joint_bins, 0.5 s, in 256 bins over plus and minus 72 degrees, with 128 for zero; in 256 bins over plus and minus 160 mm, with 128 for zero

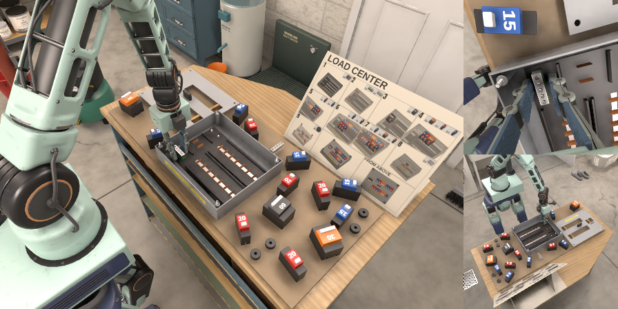R joints -13 37 15 124 -25 22 -41, 381 175 47, 0 0 -100, 100 0 0, 27. Torso joints 426. Base. Camera 80 -432 774, 43 50 -75, 75 -66 -1

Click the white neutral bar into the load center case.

135 117 136 129 134 139 122 50 128 128 128 128
